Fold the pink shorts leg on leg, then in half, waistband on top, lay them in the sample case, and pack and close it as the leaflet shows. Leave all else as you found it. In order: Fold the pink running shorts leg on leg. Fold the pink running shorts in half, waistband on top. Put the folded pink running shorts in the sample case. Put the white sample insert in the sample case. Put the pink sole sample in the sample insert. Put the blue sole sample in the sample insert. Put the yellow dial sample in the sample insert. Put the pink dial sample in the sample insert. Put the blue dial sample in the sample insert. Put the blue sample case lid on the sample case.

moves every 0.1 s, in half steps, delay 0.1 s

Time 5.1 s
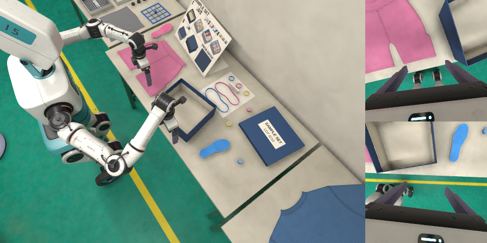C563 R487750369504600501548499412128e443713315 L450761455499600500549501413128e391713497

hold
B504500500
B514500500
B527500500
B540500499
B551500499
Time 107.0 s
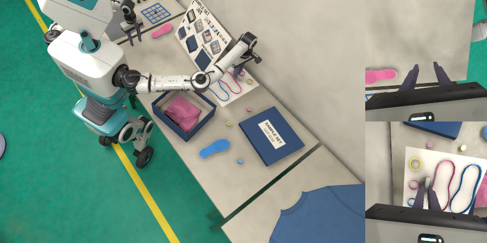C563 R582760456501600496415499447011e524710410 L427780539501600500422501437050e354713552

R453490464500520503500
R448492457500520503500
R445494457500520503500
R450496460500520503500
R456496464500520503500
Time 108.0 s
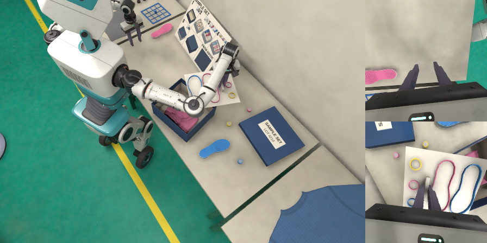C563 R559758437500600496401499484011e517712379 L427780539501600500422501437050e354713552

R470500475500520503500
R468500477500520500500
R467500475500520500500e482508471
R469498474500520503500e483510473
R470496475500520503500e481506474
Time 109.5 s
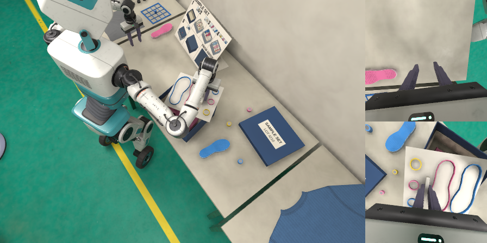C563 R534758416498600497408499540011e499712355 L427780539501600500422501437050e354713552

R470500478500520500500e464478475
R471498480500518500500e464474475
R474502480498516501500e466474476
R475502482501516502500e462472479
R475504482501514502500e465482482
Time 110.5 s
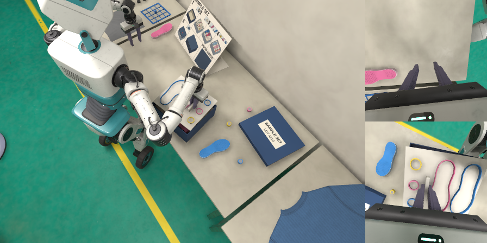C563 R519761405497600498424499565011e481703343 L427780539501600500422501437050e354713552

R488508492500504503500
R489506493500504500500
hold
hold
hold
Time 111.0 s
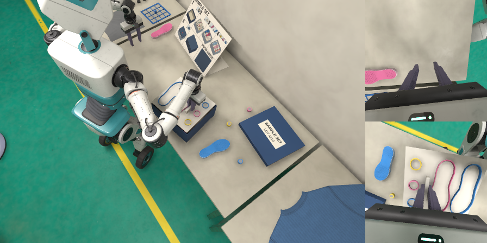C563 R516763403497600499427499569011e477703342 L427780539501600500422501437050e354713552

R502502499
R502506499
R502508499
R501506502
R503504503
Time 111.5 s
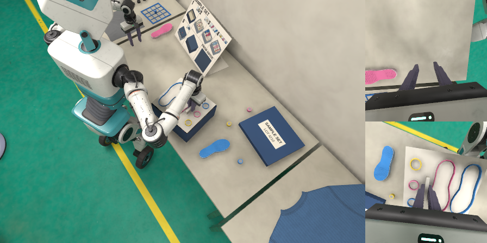C563 R517765403497600498427499569011e477703342 L427780539501600500422501437050e354713552

R503504503
R503506500500502500500
R502508499
hold
hold
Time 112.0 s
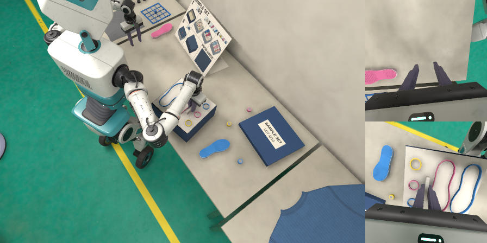C563 R517766403497600498428499569011e477703342 L427780539501600500422501437050e354713552

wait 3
R498500501
hold
hold
R500502500
hold
R500502500
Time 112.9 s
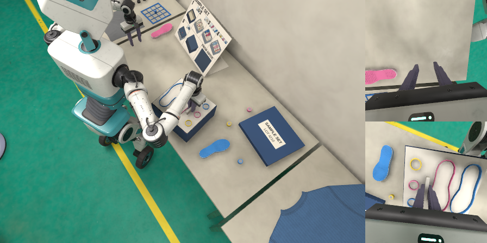C563 R517767403497600498428499569011e477703342 L427780539501600500422501437050e354713552

R500504500
R497506500
R498504501
R500506500
R500508500
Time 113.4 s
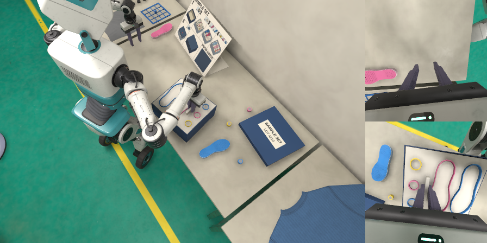C563 R517768403497600499428498569011e476703342 L427780539501600500422501437050e354713552

R498508501
R500506500
R500506497
R500508497
R500508500
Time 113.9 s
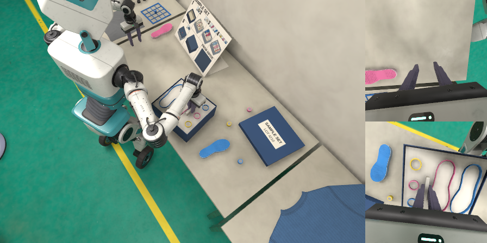C563 R517770403497600498428499569011e477703342 L427780539501600500422501437050e354713552

R502506499
R500508497
R500508497
R500508500
R500510500
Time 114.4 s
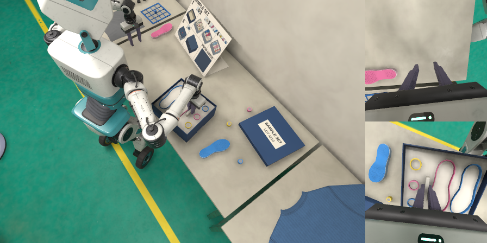C563 R517772403497600498428499569011e476703342 L427780539501600500422501437050e354713552

R501510502e504508502
R500508503
R500508503
R498508501
R500508500
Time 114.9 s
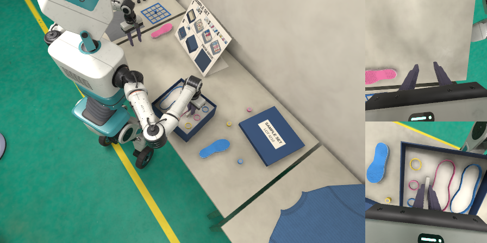C563 R517775403497600498428499569011e477703342 L427780539501600500422501437050e354714552

R500508500
R501508502
R500508500
R500508500
R500498500
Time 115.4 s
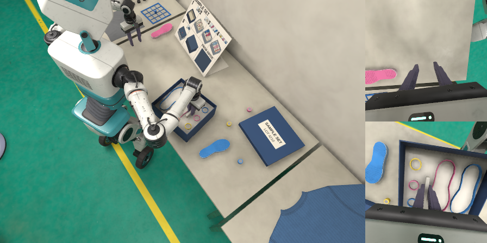C563 R517777403497600498428499569011e477703342 L427780539501600500422501437050e354714552

hold
hold
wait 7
R500500500500500500515
hold
hold
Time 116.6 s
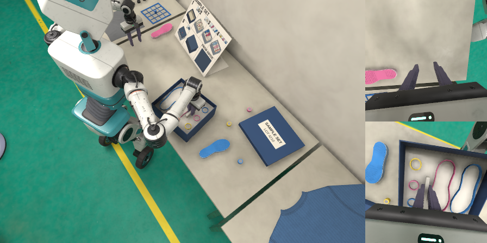C563 R517777403497600498428499569011e477703342 L427780539501600500422501437050e354714552

hold
hold
hold
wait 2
R499486498
R500470497500500500503
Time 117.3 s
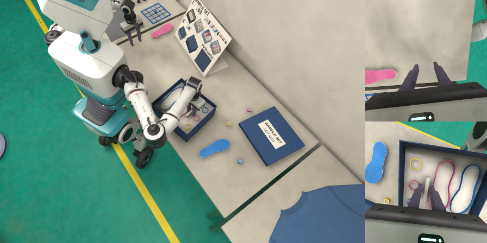C563 R517777403497600498428499569026e477703342 L427780539501600500422501437050e354714552

R500456500
R501448504500498500508
R508442504500488500500
R517444502498478501506e522506508
R528454500500472503500e528506513
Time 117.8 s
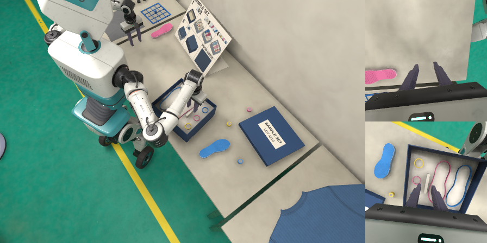C563 R518763404497600498424499565041e477702342 L427780539501600500422501437050e354714552

R538466503501468502500e527494514
R541476503500468500500e527490514
R541484503499468498504e525486516
R538488503499468498500e520480515
R538488503500468500500e518480516
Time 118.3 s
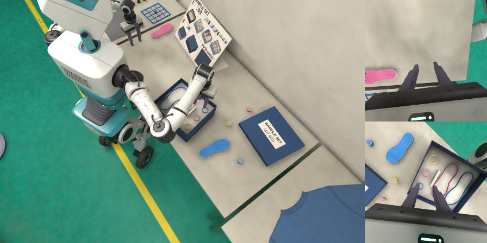C563 R529755405497600497408499540044e485701346 L427780539501600500422501437050e354713552

R537488504500468500500e521490516
R536492507500468500503
R535494505500468500500
R534494504500470500500e518498513
R529496505500472497500
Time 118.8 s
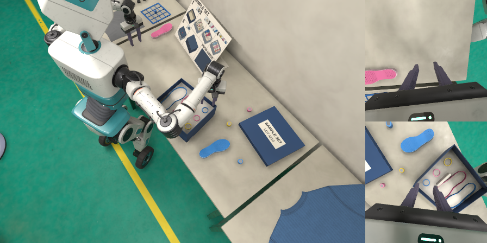C563 R539753406497600497401498510047e491699351 L427780539501600500422501437050e354714552

R525498506500476497500
R521500504500482500500
R514502502500488500506
R507500499
R503500500
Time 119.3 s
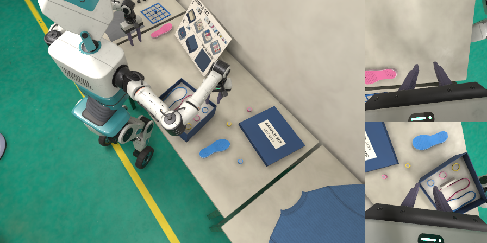C563 R545753407498600497400498492047e495700354 L427780539501600500422501437050e354714552

hold
R500500500500500500506
R500500500500500500496
hold
hold
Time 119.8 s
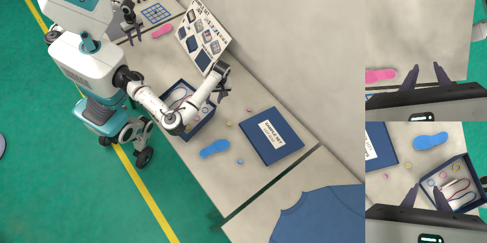C563 R545752407499600497400498492049e495700354 L427780539501600500422501437050e354714552

B500500499
B500500490
B500500474
R500500497 L502500499 B500500457
R499500496 B500500444
L502500499 B500500438
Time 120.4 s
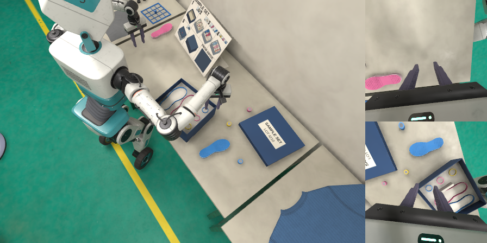C563 R543752396498600497400498500050e489700346 L435780536501600500418501443050e363714554

B500500438
B500500445
B500500458
B500500475
hold
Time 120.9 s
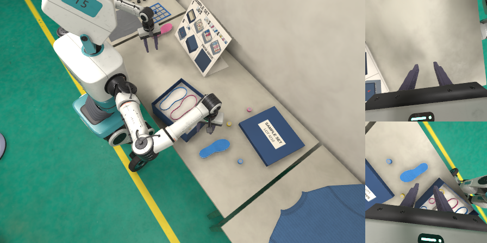C563 R532753364498600497402499521050e468700327 L456780523500600500408500462050e389714557

R501500504 L498500501
hold
hold
hold
L501500504500496500500
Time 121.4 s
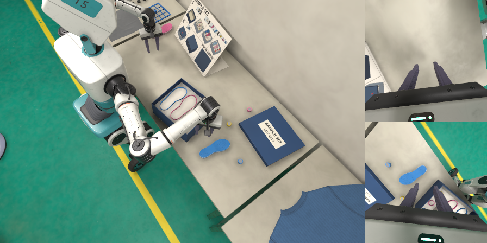C563 R531753363498600497402498522050e467700326 L457780522501600500407501463050e390714557

L501500507500492500500
L502500512500488500500
L501500514500486500505
L503502520500482500500
L504502525500478500503
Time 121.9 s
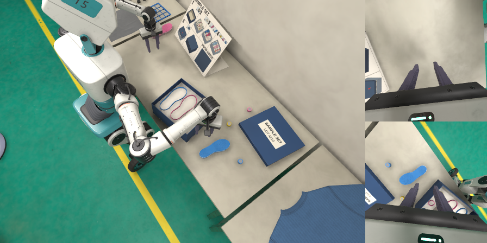C563 R531753362498600497402498522050e467700326 L457780525501600500411501454050e390714557

L504502530500474500500
L504502533500472500500
L505502535500470500500
L504502533500468500503
L505502532500468500500
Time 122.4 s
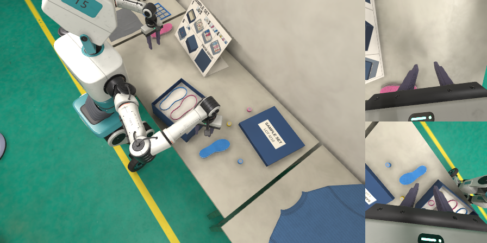C563 R531753363498600497402498522050e467700326 L458780534501600500426500433053e388715558

L506502533500468500504
L505502535501466502500
L505502535501466502500
L505502535502468499500e494494502
L505502535502468499504
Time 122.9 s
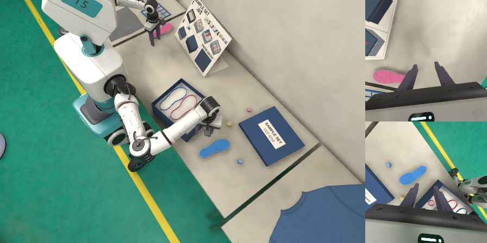C563 R531753362498600497402498522050e467700326 L460781542500600500451500413057e387715558

L504500533500468500500
L504502533500468500500
L505500535500468500500
L505500535500468500500
L506500533500468500500
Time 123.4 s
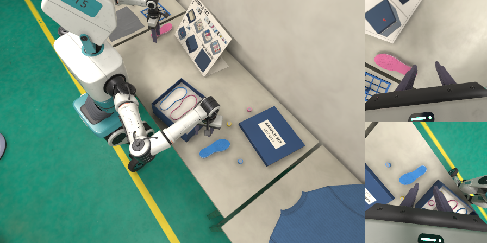C563 R531752362498600497402498522050e467699326 L461781552500600500480500402061e386715558

L506500533502466499504
L506502533502466499500
L505502535500468500506
L506502533500468500500
L506502533501468502500e509494498
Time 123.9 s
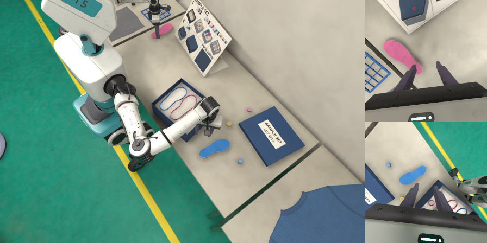C563 R531752362498600497402498522050e467699326 L462782561500600500511500401067e388715558

L505502535501468502500e509494495
L505500535502468499500e506498498
L504502533502468499500e506500498
L504502530500470500503
L504500527500474500500
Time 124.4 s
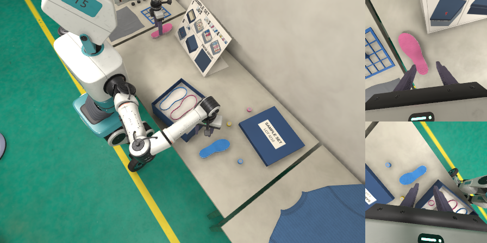C563 R531752363498600497402498522050e467699326 L464782569499600500538501408067e390715557

L503502523500478500504
L501502520502480499500
L501502517502484499500
L501500514500488500500
L503500510500492500500
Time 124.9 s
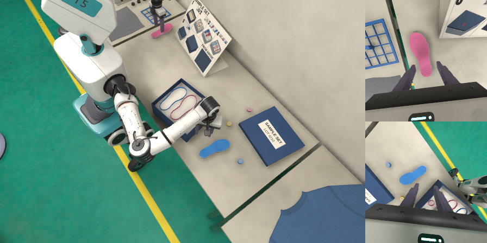C563 R531752362498600497402498522050e467699326 L464782575500600500557500418071e392715556

hold
hold
hold
L500508500500498500500
L498514501500498500497
L498522501500500500507
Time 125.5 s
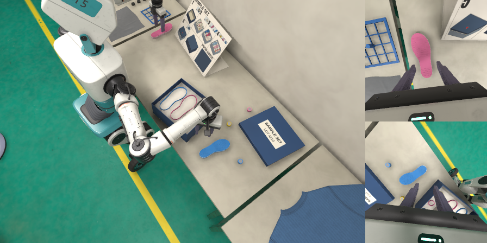C563 R531753362498600497402498522050e467699326 L465784576500600500560500420071e393716556

L498528504501500502504
L498532504
L500530503500498500505
L501528502
L500528500
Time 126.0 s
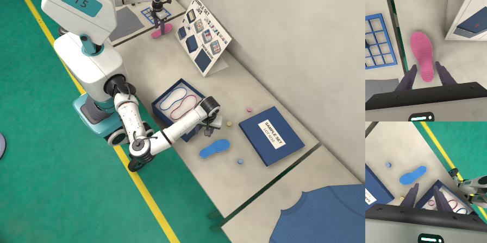C563 R531753362498600497402498522050e467699326 L464791577499600500561501421063e393719555

L500524500
L501518502
hold
L500502500500500500503
hold
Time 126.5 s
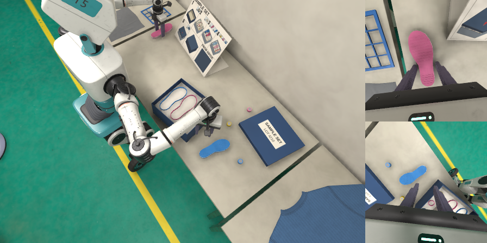C563 R531753362498600497402498522050e467699326 L465796577499600500561501421063e394722555

hold
hold
L500500500500500500503
L500500500500500500495
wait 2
L500500500500500500460
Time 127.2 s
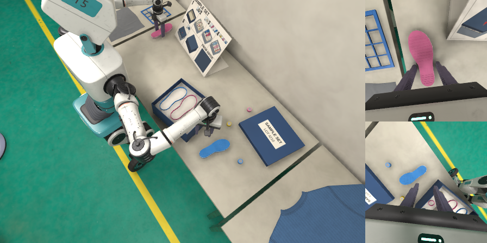C563 R531753362498600497402498522050e467699326 L465796577499600500561501421066e394722555

L500500500500500500460
L500500500500500500490
L500500500500500500490
L500500500500500500490
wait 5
L500488500
L499472498
L499456498502502499500e491472508
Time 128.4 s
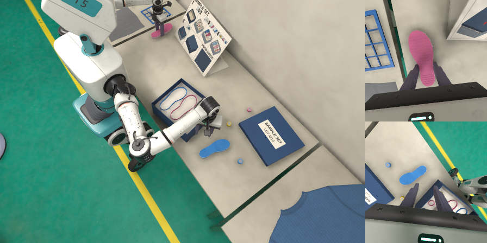C563 R531753363498600497402498522050e467699326 L464795577499600500561501421047e394722555

Re500506500 L499446496
L497436493500500500500
L492432486498498501500
L479436474498496501500
L473436460500494500500
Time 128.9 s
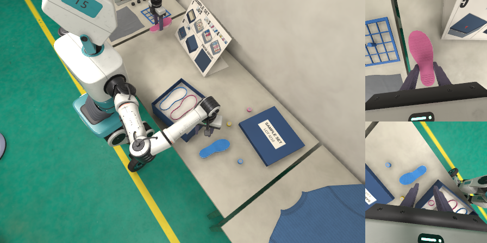C563 R531753362498600497402498522050e467700326 L463780575499600501561501421047e391713556

L466440448500494500500
L461444442498494501500
L461454439497494500500
L461464439497494500500
L461470439498492501500
